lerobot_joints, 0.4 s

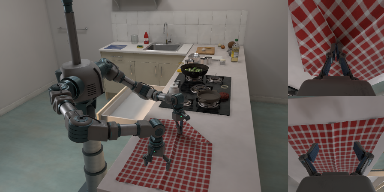R joints 87 45 -98 83 -91 79 -51, 553 -278 1010, 0 0 -100, -100 0 0, 96. L joints 47 23 -43 80 -133 94 -10, 572 163 937, 12 -11 -99, -70 -71 0, 2. Torso joints 478. Base. Camera 823 -1125 1792, -32 85 -42, 94 34 -4
{"right_j1.pos": 87.1, "right_j2.pos": 44.5, "right_j3.pos": -97.8, "right_j4.pos": 83.5, "right_j5.pos": -91.2, "right_j6.pos": 79.5, "right_j7.pos": -50.6, "right_grip.pos": 100, "left_j1.pos": 46.8, "left_j2.pos": 23.2, "left_j3.pos": -43.0, "left_j4.pos": 80.5, "left_j5.pos": -133.3, "left_j6.pos": 94.2, "left_j7.pos": -9.6, "left_grip.pos": 2, "t1.pos": 478.4, "forward.pos": 0.0, "left.pos": 0.0, "turn_left.pos": 0.0}

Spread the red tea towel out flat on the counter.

{"right_j1.pos": 87.1, "right_j2.pos": 44.5, "right_j3.pos": -97.8, "right_j4.pos": 83.5, "right_j5.pos": -91.2, "right_j6.pos": 79.5, "right_j7.pos": -50.6, "right_grip.pos": 100, "left_j1.pos": 48.6, "left_j2.pos": 23.7, "left_j3.pos": -42.4, "left_j4.pos": 80.1, "left_j5.pos": -132.1, "left_j6.pos": 95.4, "left_j7.pos": -10.1, "left_grip.pos": 1, "t1.pos": 478.4, "forward.pos": 0.0, "left.pos": 0.1, "turn_left.pos": 0.0}
